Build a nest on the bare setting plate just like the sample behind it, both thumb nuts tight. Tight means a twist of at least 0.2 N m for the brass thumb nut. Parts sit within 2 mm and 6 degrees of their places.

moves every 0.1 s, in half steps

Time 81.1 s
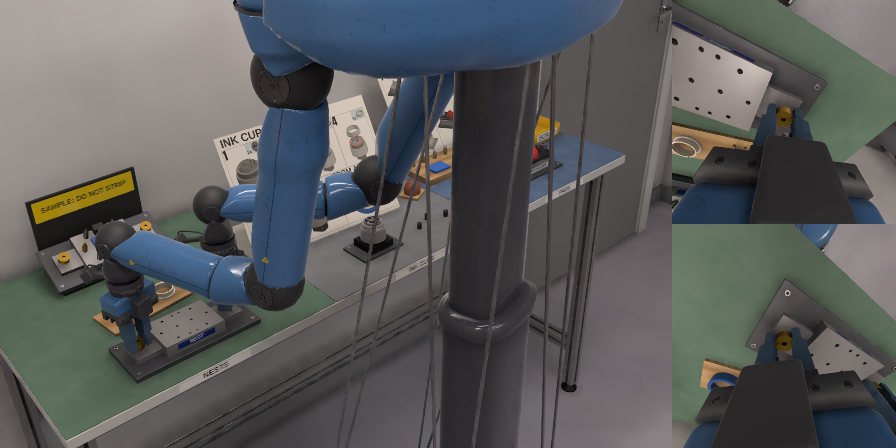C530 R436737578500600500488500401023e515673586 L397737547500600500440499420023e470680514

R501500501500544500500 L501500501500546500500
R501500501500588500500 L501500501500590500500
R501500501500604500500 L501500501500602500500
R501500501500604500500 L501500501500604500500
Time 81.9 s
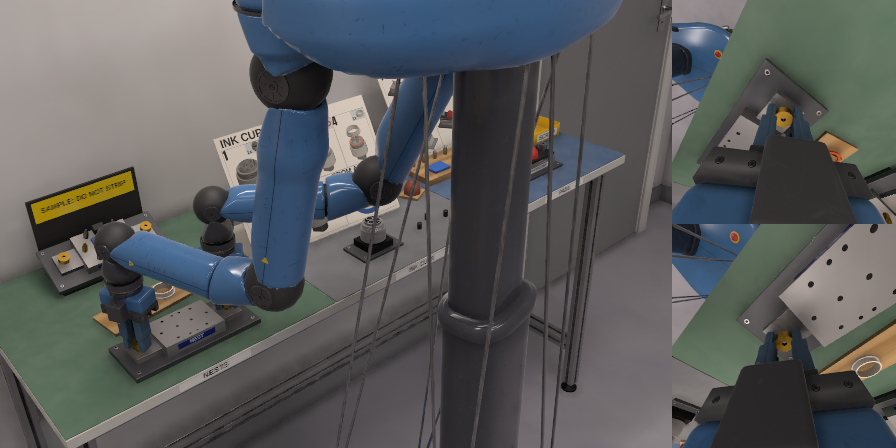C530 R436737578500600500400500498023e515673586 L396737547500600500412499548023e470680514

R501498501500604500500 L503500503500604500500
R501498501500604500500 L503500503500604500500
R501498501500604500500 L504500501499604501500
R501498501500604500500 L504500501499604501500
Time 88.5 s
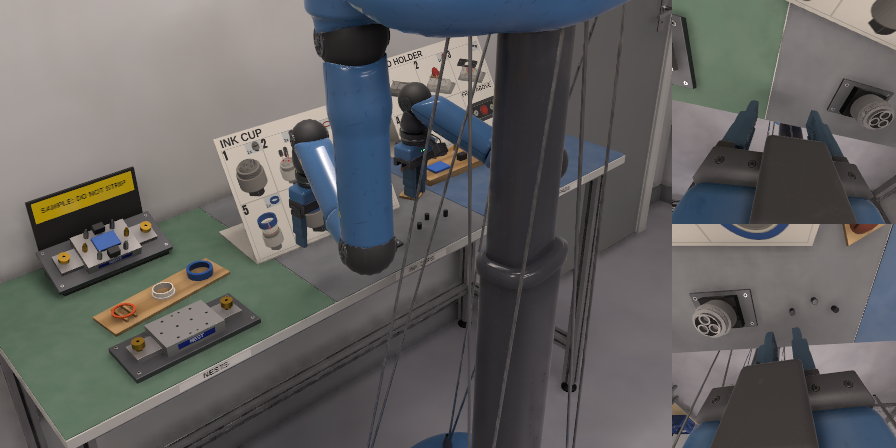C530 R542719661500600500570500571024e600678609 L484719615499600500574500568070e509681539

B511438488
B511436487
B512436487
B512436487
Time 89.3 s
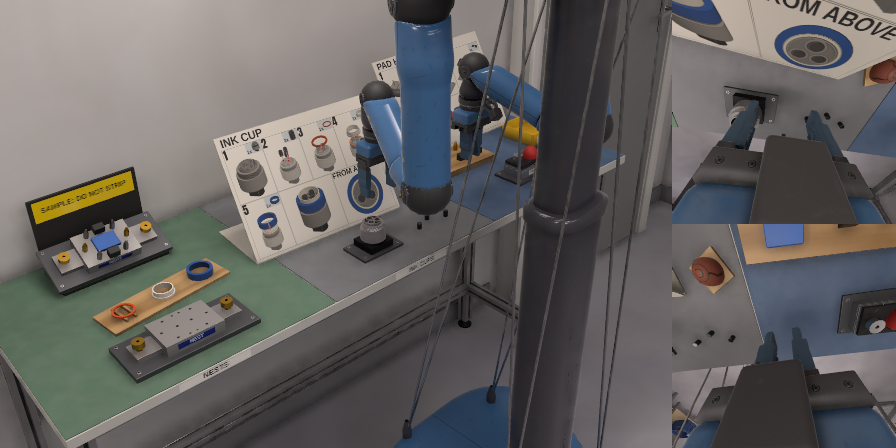C530 R581719707500600500575500566024e636678651 L520719666499600500579501562070e539681588

B509447490
B508452490
B508457491
B507463492
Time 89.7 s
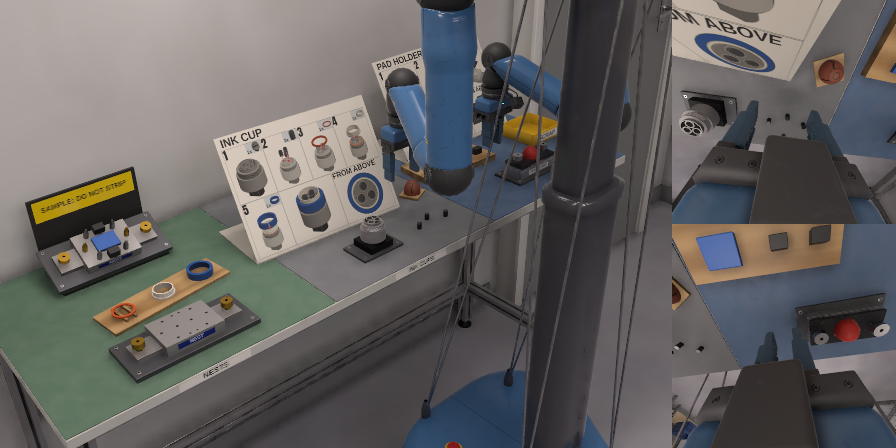C530 R597719724500600500577500564024e651678667 L535719684499600500580501559070e552681607

B506469494
B505474495
B504480496
B502487497
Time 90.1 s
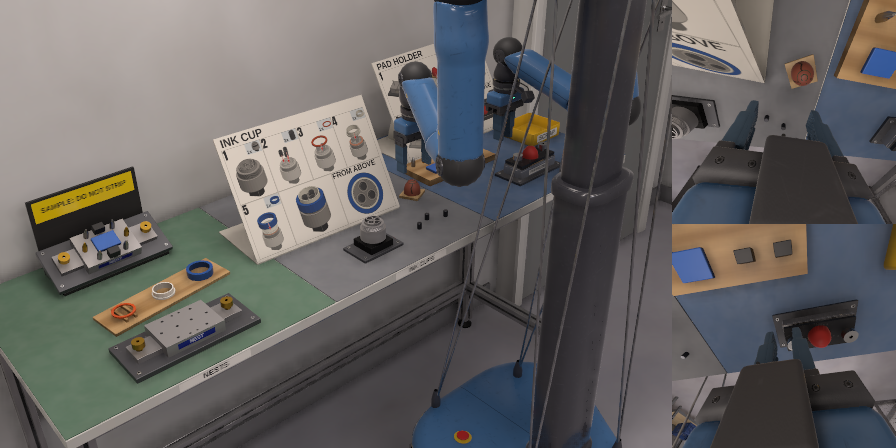C530 R605719732500600500578500562024e659678676 L543719694499600500581501558070e559681617

B501494499
hold
hold
hold
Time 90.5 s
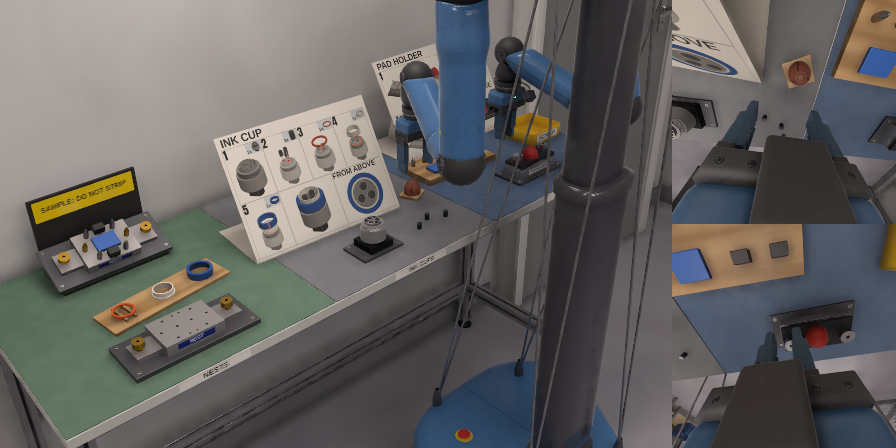C530 R606719733500600500578500562024e660678677 L543719694499600500581501558070e560681619

hold
hold
L513500522
L522500541
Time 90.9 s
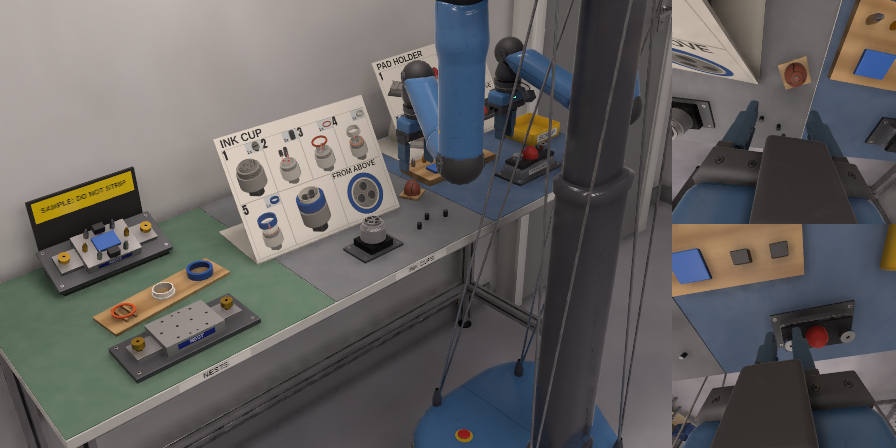C530 R606719733500600500578500562024e660678677 L545719697499600500581501558070e560681620

L529498555
L531498565
L534500570
L535500572500498500500
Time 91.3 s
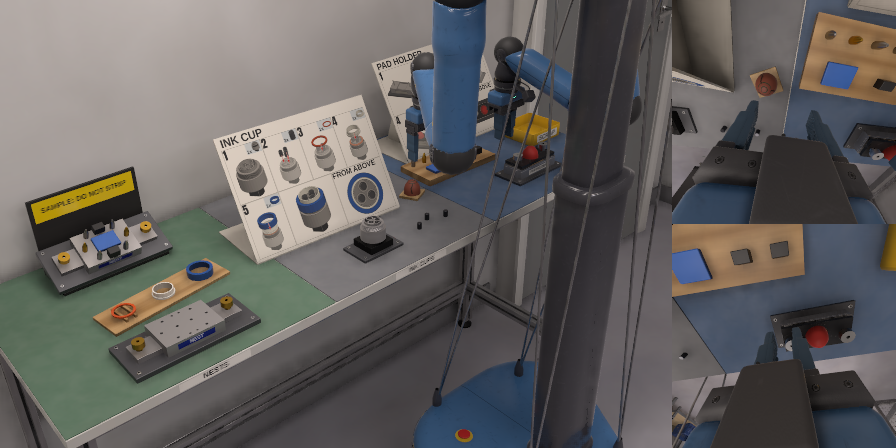C530 R606719733500600500578500562024e660678677 L551719711499600500581501558070e558682633

L538498572
L538500572
L534508568501500499500
L529518561
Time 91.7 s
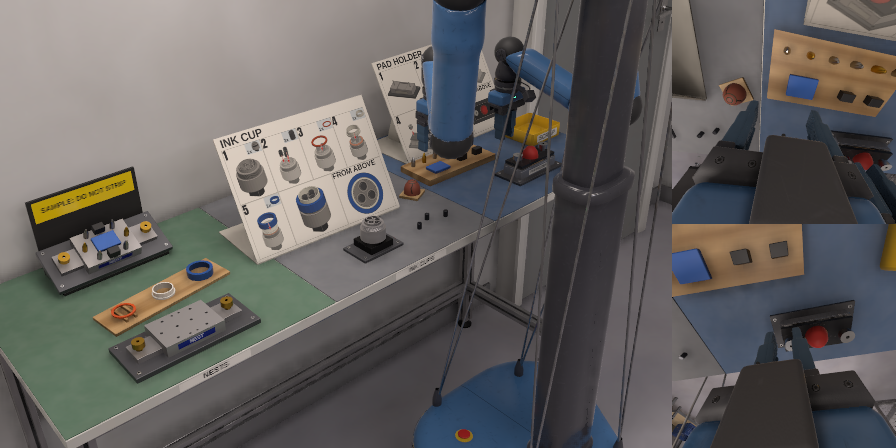C530 R606719733500600500578500562024e660678677 L558720725499600500581501559070e558679648

L522532547
L516542533
L508544515
L503536503
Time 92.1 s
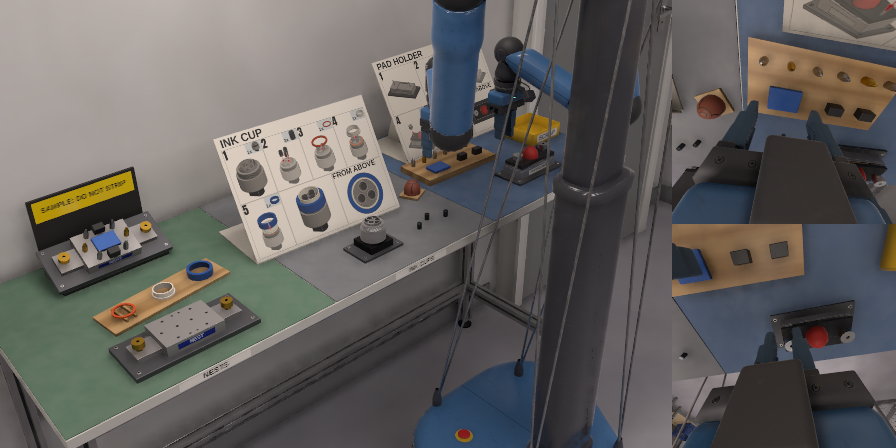C530 R606719733500600500578500562024e660678677 L562728733499600500581501559070e559678654

L501522499
L499510499
hold
L500500500
hold
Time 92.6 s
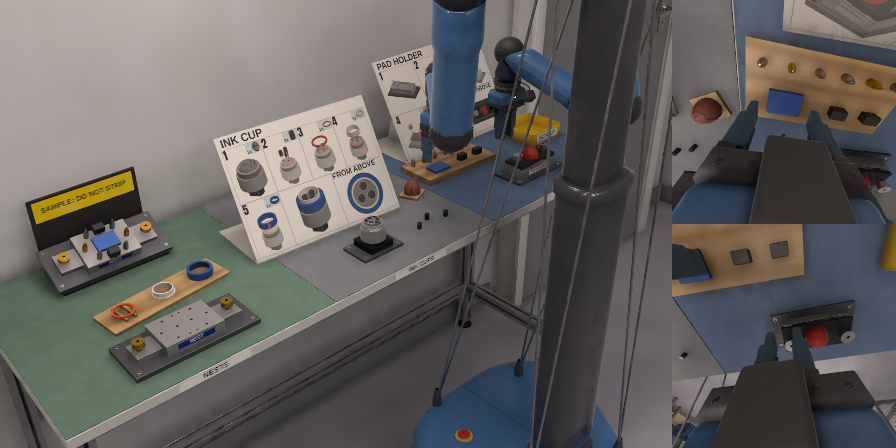C530 R606719733500600500578500562024e660678677 L562731733499600500581500559070e559678653

hold
hold
hold
L499500499
hold
L499500499
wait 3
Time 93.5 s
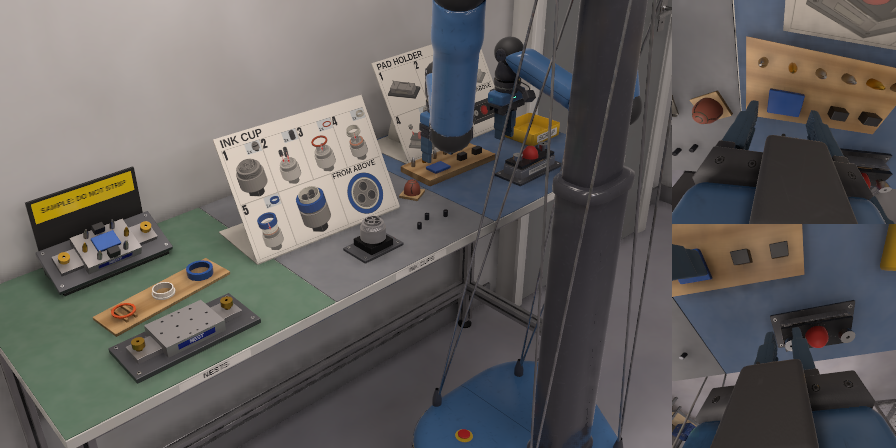C530 R606719733500600500578500562024e660678677 L562732733499600500581500559070e559678653

L501514501500498500500
L501530501
L501536501
L500532500
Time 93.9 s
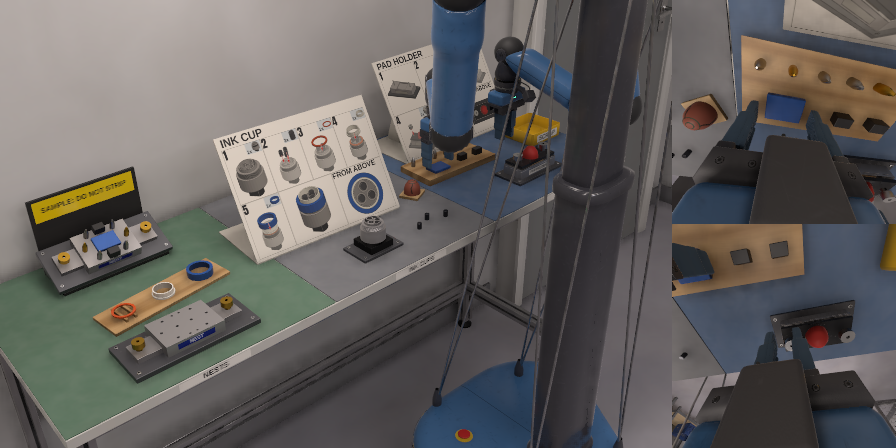C530 R606719733500600500578500562024e660678677 L562737733499600500580501560070e559678653

L500520500501500499500
L500508500
L500502500
hold
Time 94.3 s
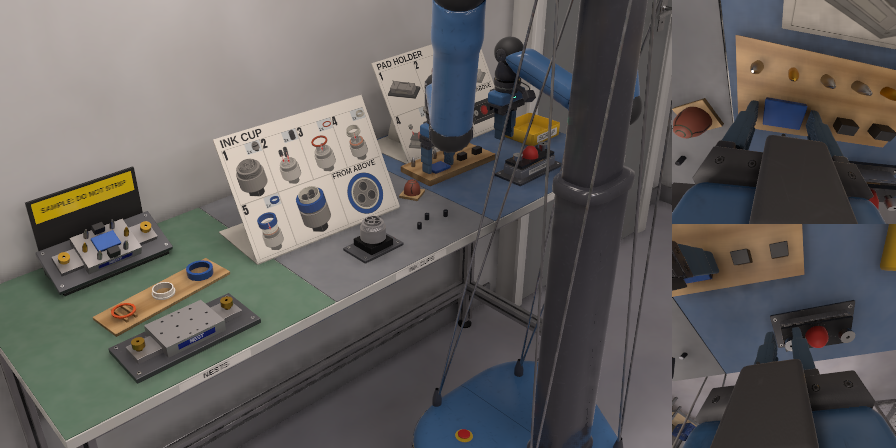C530 R606719733500600500578500562024e660678677 L562740733500600500580500560070e559678653

L500500500500500500460
L500500500500500500460
L500500500500500500460
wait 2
L500500500500500500460
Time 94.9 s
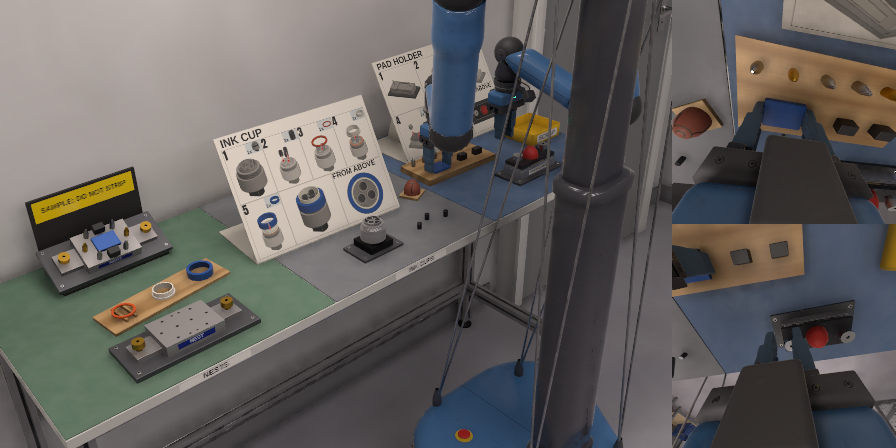C530 R606719733500600500578500562024e660678677 L562740733500600500580500560055e559678653

L500500500500500500490
L500500500500500500490
L500500500500500500490
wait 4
R486500528 L500472500
R468500557 L499440499
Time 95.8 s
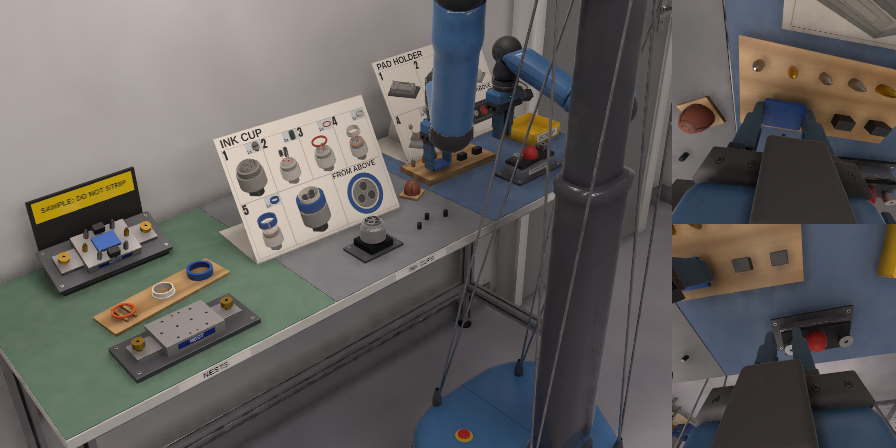C530 R604719737500600500578500562024e658679678 L562735733500600501580500560054e559678653

R456498579 L497416495
R451498591 L491410484
R447500595 L473432455
R449502594 L458464424497498500500
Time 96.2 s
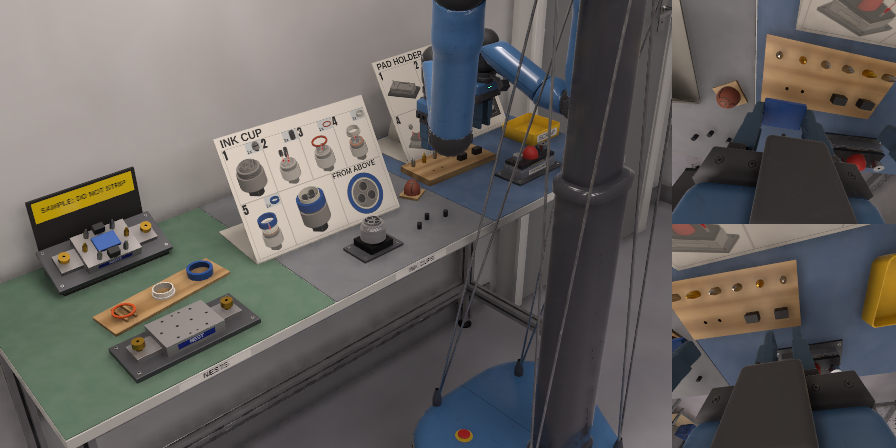C530 R592719757500600499578500562024e643682695 L558720726500600501580499560054e558679650

R454516585 L451486408
R460536572 L449496404500498500500
R477552541 L449502401
R494554513 L448502402499498501500
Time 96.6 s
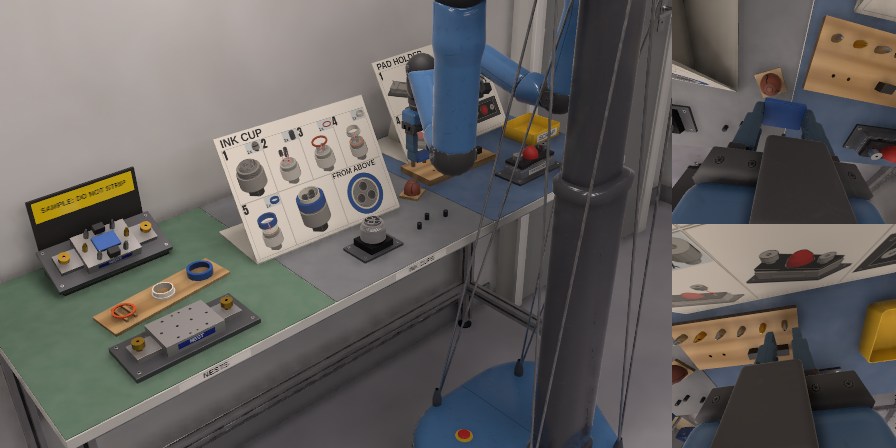C530 R585728769500600499578500562024e633680707 L547719705501600501579499561054e558682631

R501538499 L449500404
R503516497 L449500404499498501500
R501504499 L448502402
L448502405499498501500
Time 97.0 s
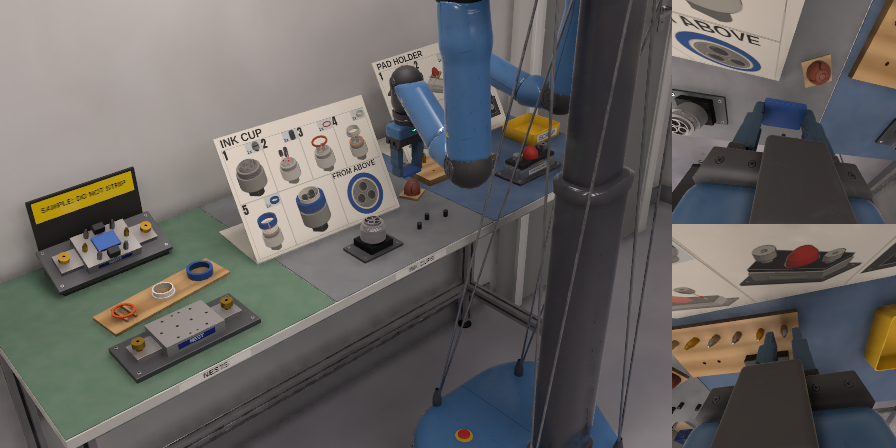C530 R585731769500600500578500562024e634681706 L536719684501600501579499562054e563680614

L453500415
L464500430
L479500460
L494500486
